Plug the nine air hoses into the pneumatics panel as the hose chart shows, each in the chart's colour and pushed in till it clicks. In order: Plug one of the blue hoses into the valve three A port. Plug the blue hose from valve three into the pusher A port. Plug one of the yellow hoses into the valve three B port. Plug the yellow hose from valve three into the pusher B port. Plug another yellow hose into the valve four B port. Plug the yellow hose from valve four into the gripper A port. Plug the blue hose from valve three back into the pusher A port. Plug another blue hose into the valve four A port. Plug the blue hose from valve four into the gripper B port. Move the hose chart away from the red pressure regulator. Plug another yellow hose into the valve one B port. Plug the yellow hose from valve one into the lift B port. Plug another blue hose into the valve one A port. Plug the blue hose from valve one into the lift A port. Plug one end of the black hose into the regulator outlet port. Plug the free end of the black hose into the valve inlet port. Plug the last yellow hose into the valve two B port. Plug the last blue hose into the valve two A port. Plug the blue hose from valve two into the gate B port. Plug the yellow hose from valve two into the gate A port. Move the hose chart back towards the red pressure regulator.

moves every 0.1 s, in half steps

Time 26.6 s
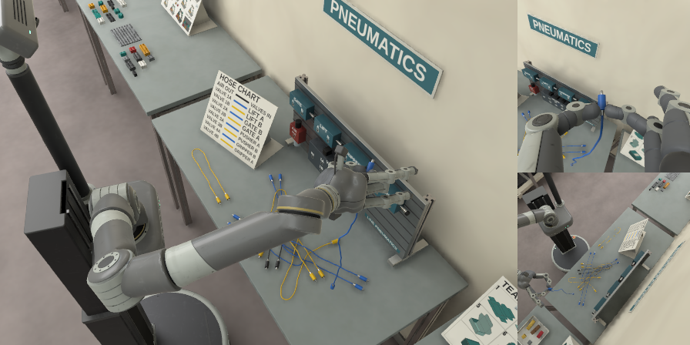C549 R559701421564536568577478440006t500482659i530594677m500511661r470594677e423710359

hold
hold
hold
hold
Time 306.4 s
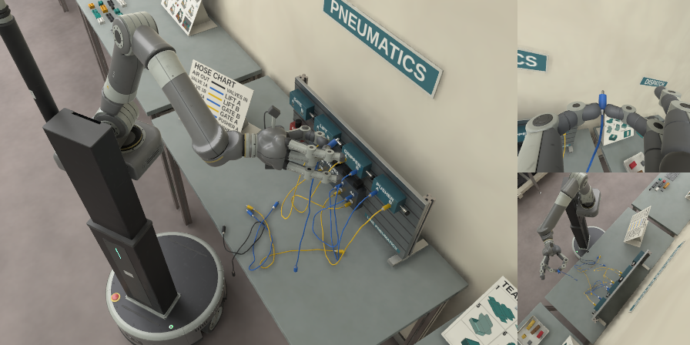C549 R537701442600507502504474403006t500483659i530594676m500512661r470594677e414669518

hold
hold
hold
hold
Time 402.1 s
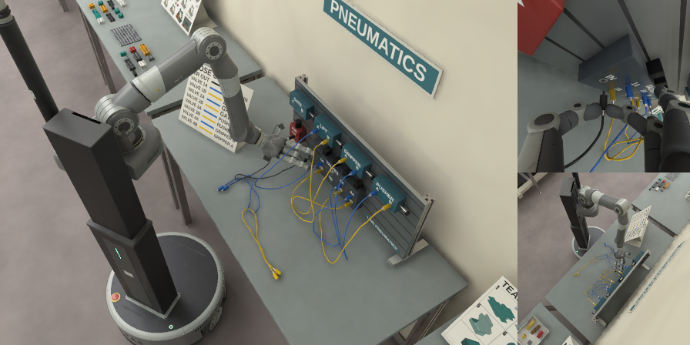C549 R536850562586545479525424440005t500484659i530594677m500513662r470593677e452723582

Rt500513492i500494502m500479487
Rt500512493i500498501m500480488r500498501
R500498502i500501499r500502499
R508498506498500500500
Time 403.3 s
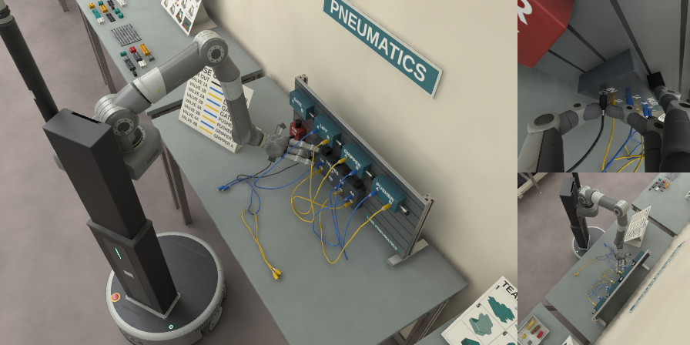C549 R540849565590542486527423442005t500484659i530594676m500513662r470594677e454725580

R504498499510468481500t500519487i500501500m500470478e534532461
R504498499512468481500t500521486m500467475
R504498501512468481500t500523484m500465472
R504500501509466479500
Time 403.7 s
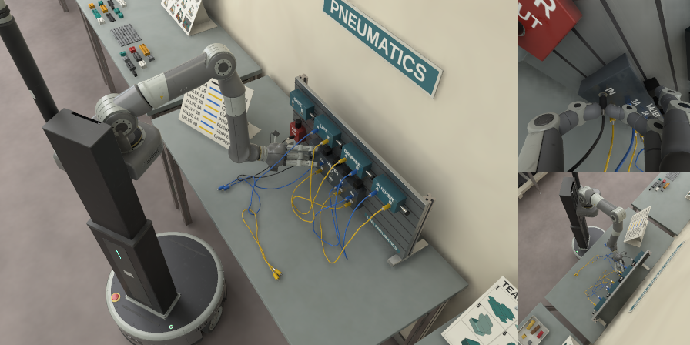C549 R540849564595528513530423444005t500484659i530595676m500513662r470594676e461732572

R505500503510468481500
R508500506509476486500
R509498510506484490500
R511496514
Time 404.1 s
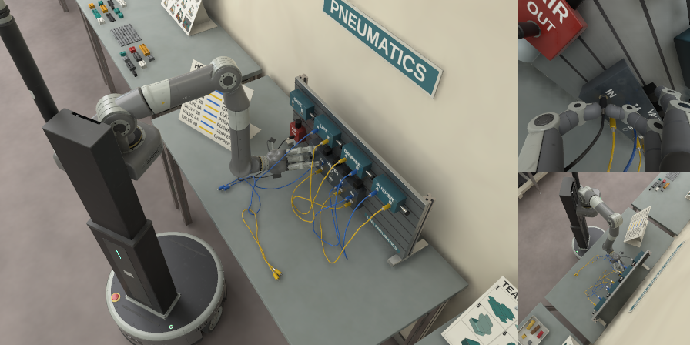C549 R541849564594519528532423444005t500484659i530595676m500513662r470594676e466740564

R516496515501496498500
R518496516
R520498516
R517498512
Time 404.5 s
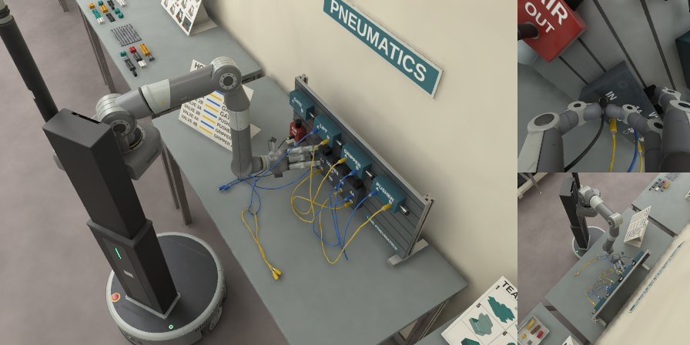C549 R542849565594518529532423444005t500484659i530595676m500513661r470594676e466740564

hold
hold
hold
R511496510t500512493m500480488
R506496509t500500499m500499500
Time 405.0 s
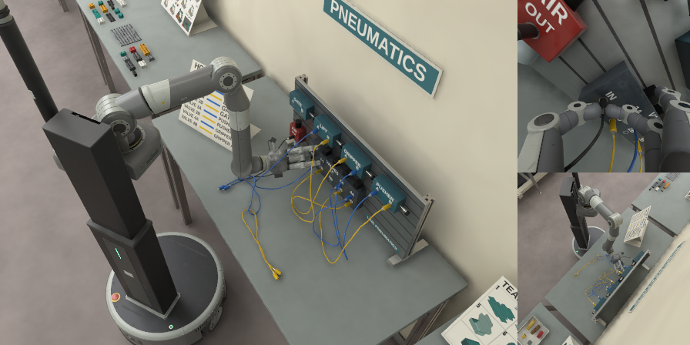C549 R542849565594518529532423445005t500484659i530595676m500513662r470594676e466740564

R501498506t500498500m500501500
R495496505t500497500m500503500
R477494506500502498500t500496500m500504500
R457492508498506499500t500492500i500508496m500508500r500509496
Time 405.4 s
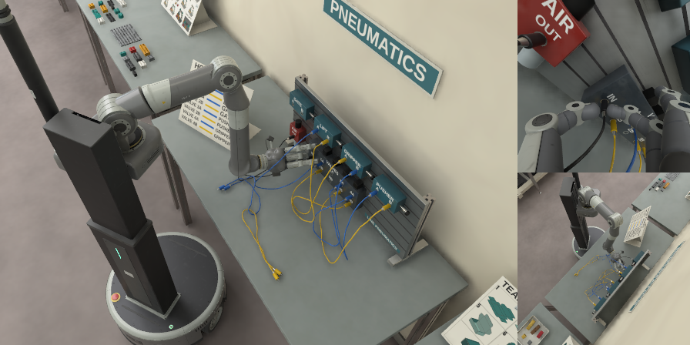C549 R538848567594517528531423444011t500481659i530595676m500516662r470594676e465739564

R441490518503508503500t500487500i500517491m500514499r500516492
R424488528513510509500t500490500i500520488m500511499r500521488
R406492539524512523500i500516490r500519488
R398492545533516535500t500498499i500514489r500514490
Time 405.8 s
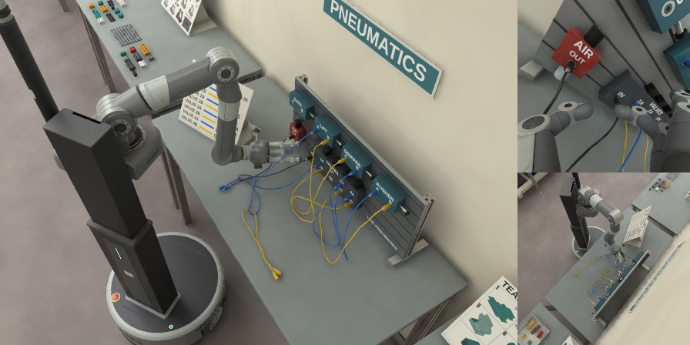C549 R520846573594527523535435433033t500471659i530616664m500527661r470618663e463732565

R395484543534524539500t500499499i500510492r500509492e466416514
R399474534530534540500i500507494
R412460519522546540500r500505496
R424448502515556538500r500503497
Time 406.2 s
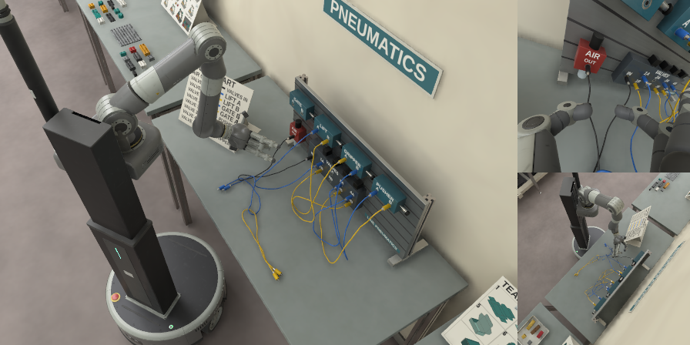C549 R499840579587550503526461412034t500470658i530624658m500528661r470620661e453711568

R434440489514562534500i500501499r500503497
R441438477513564530500m500500499r500505496
R450436465516564523500r500505496e421408469
R460434452516564515500t500504500m500495499r500506495e429422459
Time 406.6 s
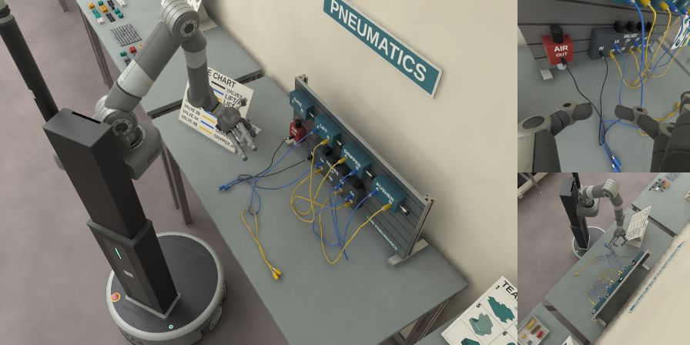C549 R486826571570566473488474404034t500470658i530625657m500527660r470622659e435687565

R466432442515564511500t500505500m500495500e433432458
R468432442516564508500e436440456
R471438447515560505500t500499500m500499500e443452458
R477448454511550504500t500504498i500497503m500492496r500499501
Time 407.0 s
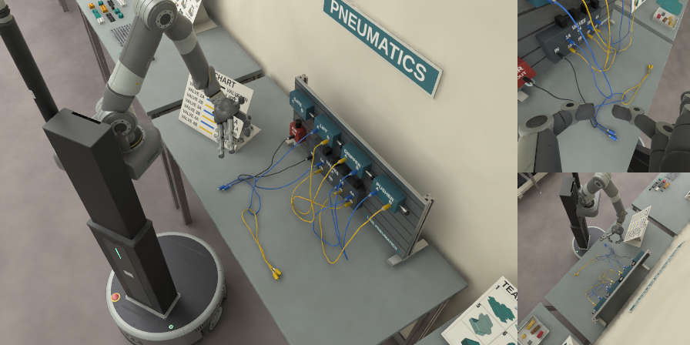C549 R479812559550573455448484416026t500474658i530625657m500523660r470624658e421674555

R484464469509536502500t500501500i500501500m500499500r500501499
R491480481505522503500t500504498i500498502m500493497r500499501
R496490491500510502500t500509496i500496504m500486494r500496503
R499494496500504500500t500500501i500500499m500503502r500501499
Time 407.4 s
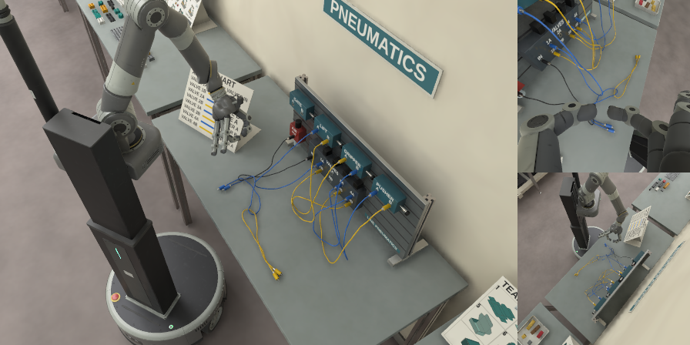C549 R476808555543576451437486424010t500479655i530621660m500512655r470621660e415670552

hold
R501500498500502500500
hold
R500500500i500501500
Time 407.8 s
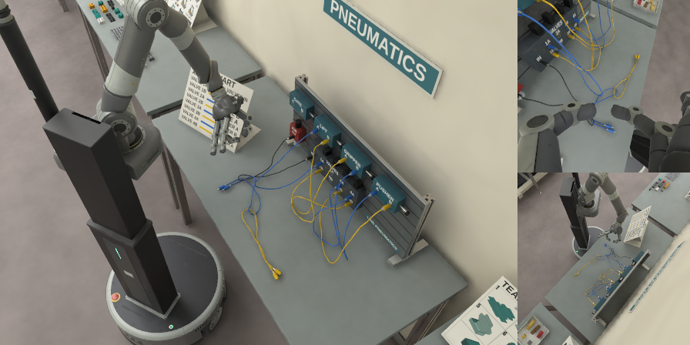C549 R477808555542576450436486424023t500476658i530624657m500522660r470624657e415670552

hold
hold
R503502487i500499501
R507504468
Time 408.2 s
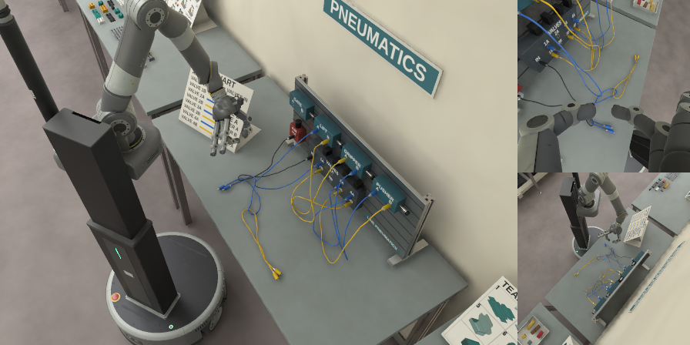C549 R477808553542576450436486424023t500476658i530625657m500522660r470624657e415670551

R511508436498500500500
R513512408498502500500
R517514391498502499500
R519514382496502499500
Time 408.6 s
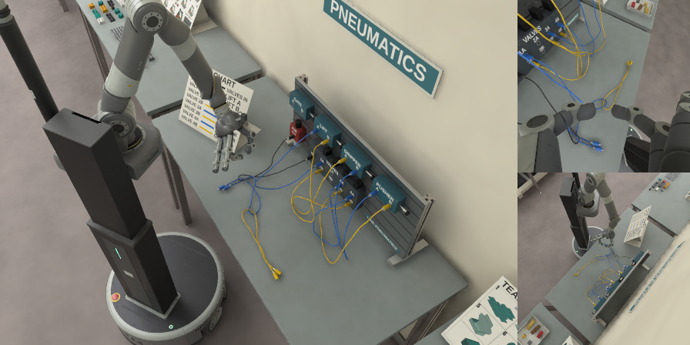C549 R480811532542575448435485426023t500476658i530625657m500522660r470624657e416670546

R519518382e523506458
R519522382498502500500e530512454
R524528383496500499500e539520458
R526536385494500499500e551528457
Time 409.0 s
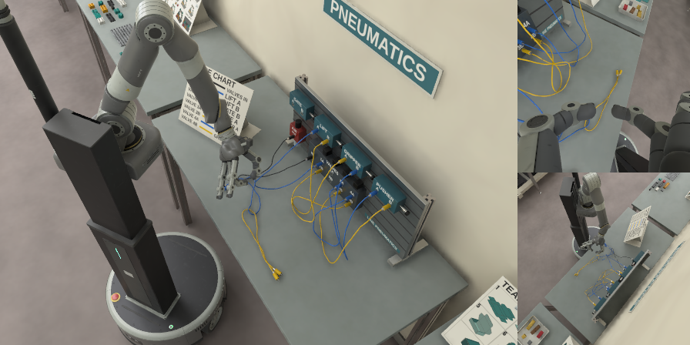C549 R485817506541573446435482426023t500476658i530625657m500522660r470624657e423672537

R530546392494500499500
R533554396494498499500
R536562401494498499500
R537568405492496500500e571568442
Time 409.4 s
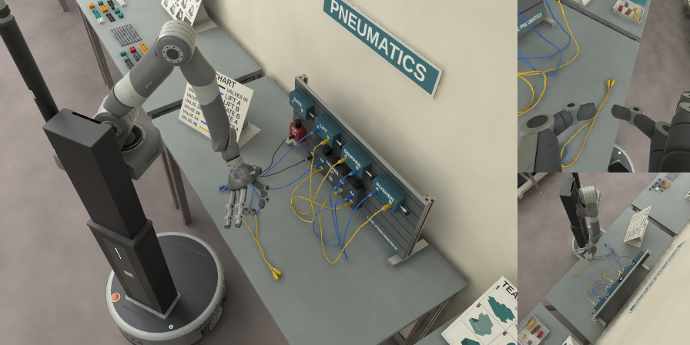C549 R492829483541571443435478427023t500476658i530625657m500522660r470624657e438683526

R538572409492496500500e568576439
R538574411492496500500e562580442
R537576415494496499500e555582446
R535576422494496499500e547584448
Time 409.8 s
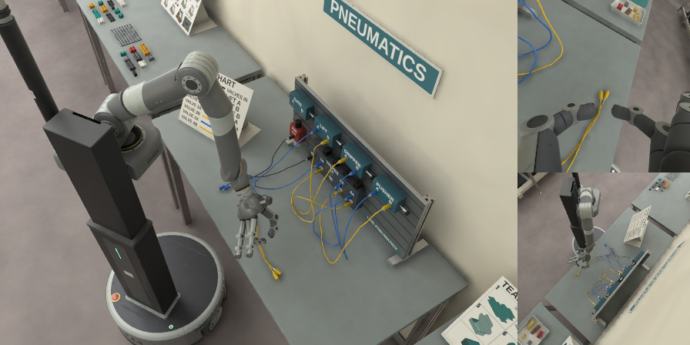C549 R501846463542568440437473427023t500476658i530625657m500522660r470624657e452700514

R529576440e541582455
R523574458498498499500e534578463
R515556476e523560474
R508536490e513538487
